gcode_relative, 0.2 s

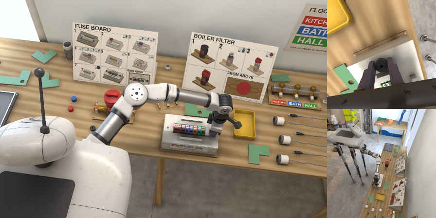R 633 -502 941, 1 0 -100, -98 18 -1, 26. Base. Camera -156 -299 2237, 56 3 -83, 12 -99 5

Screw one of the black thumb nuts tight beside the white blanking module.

G91 G1 X0.0 Y0.0 Z0.0 A0.0 B0.0 C0.0 S0.3
